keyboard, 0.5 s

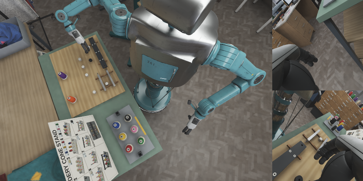R -391 781 587, 0 100 -2, 57 -2 -82, 53, tips 16 13 124, 21 81 125, 4 81 126. L 331 942 52, 0 100 0, 41 0 91, 96, tips 15 12 123, 21 -106 124, 4 -106 125. Base. Camera 928, -3 95 31, 100 3 0

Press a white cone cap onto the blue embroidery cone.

R> a32 f46 w81 q3
